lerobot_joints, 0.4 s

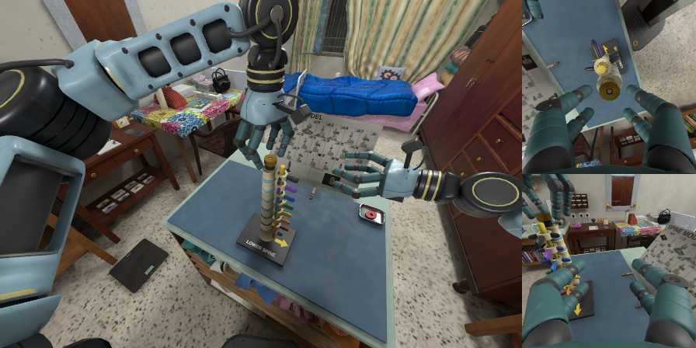R joints 56 88 -56 128 137 -24 39, 475 -162 300, 52 81 -27, 84 -54 0, 62, tips 19 -39 131, 19 39 131, -19 39 131, -19 -39 131. L joints 116 18 -84 83 -66 106 -154, 440 32 361, 0 -1 -100, -73 69 0, 44, tips 19 30 131, 19 -30 131, -19 -30 131, -19 29 131. Torso joints 708. Base. Camera 136 7 584, 73 8 -68, 11 -99 0
{"right_j1.pos": 55.6, "right_j2.pos": 88.4, "right_j3.pos": -56.3, "right_j4.pos": 127.9, "right_j5.pos": 136.8, "right_j6.pos": -23.8, "right_j7.pos": 39.4, "right_grip.pos": 55, "right_thumb_x.pos": 18.6, "right_thumb_y.pos": -39.1, "right_thumb_z.pos": 130.8, "right_index_x.pos": 18.6, "right_index_y.pos": 38.8, "right_index_z.pos": 131.2, "right_middle_x.pos": -18.6, "right_middle_y.pos": 38.8, "right_middle_z.pos": 130.6, "right_ring_x.pos": -18.6, "right_ring_y.pos": -38.7, "right_ring_z.pos": 130.6, "left_j1.pos": 115.8, "left_j2.pos": 18.4, "left_j3.pos": -84.0, "left_j4.pos": 82.9, "left_j5.pos": -66.4, "left_j6.pos": 105.9, "left_j7.pos": -154.1, "left_grip.pos": 40, "left_thumb_x.pos": 18.9, "left_thumb_y.pos": 30.2, "left_thumb_z.pos": 131.1, "left_index_x.pos": 18.6, "left_index_y.pos": -30.2, "left_index_z.pos": 131.4, "left_middle_x.pos": -18.6, "left_middle_y.pos": -30.0, "left_middle_z.pos": 131.2, "left_ring_x.pos": -18.6, "left_ring_y.pos": 29.1, "left_ring_z.pos": 130.6, "t1.pos": 708.0, "forward.pos": 0.0, "left.pos": 0.0, "turn_left.pos": 0.0}

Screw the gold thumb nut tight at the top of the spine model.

{"right_j1.pos": 55.7, "right_j2.pos": 88.5, "right_j3.pos": -56.2, "right_j4.pos": 127.9, "right_j5.pos": 136.8, "right_j6.pos": -23.9, "right_j7.pos": 39.5, "right_grip.pos": 56, "right_thumb_x.pos": 18.6, "right_thumb_y.pos": -39.3, "right_thumb_z.pos": 130.8, "right_index_x.pos": 18.6, "right_index_y.pos": 39.1, "right_index_z.pos": 131.2, "right_middle_x.pos": -18.6, "right_middle_y.pos": 38.5, "right_middle_z.pos": 130.6, "right_ring_x.pos": -18.6, "right_ring_y.pos": -38.2, "right_ring_z.pos": 130.8, "left_j1.pos": 121.6, "left_j2.pos": 20.8, "left_j3.pos": -89.3, "left_j4.pos": 87.1, "left_j5.pos": -60.4, "left_j6.pos": 102.4, "left_j7.pos": -98.3, "left_grip.pos": 40, "left_thumb_x.pos": 18.9, "left_thumb_y.pos": 30.2, "left_thumb_z.pos": 131.1, "left_index_x.pos": 18.6, "left_index_y.pos": -30.1, "left_index_z.pos": 131.5, "left_middle_x.pos": -18.6, "left_middle_y.pos": -30.1, "left_middle_z.pos": 131.4, "left_ring_x.pos": -18.6, "left_ring_y.pos": 29.3, "left_ring_z.pos": 130.5, "t1.pos": 707.1, "forward.pos": 0.0, "left.pos": 0.0, "turn_left.pos": 0.0}
